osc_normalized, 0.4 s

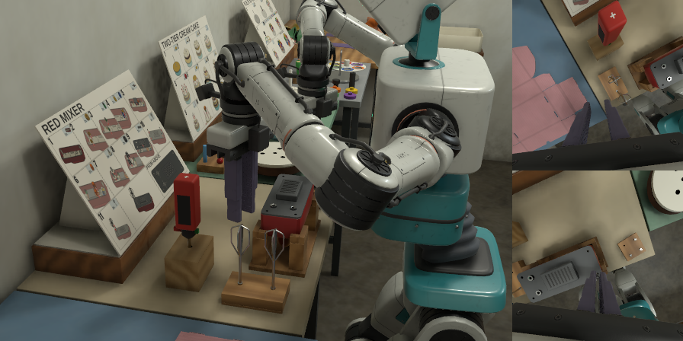R 283 -34 989, 0 0 -100, -51 -86 0, 8. L 348 331 1048, 0 0 -100, -35 -94 0, 30. Base. Camera 114 1247 1549, 20 -89 -41, -97 -23 1

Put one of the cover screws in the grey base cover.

[-0.020, 0.011, -0.027, 0.000, 0.000, 0.000, 1.00, 0.000, 0.000, 0.000, 0.000, 0.000, 0.000, 0.53, 0.000, 0.000, 0.000]
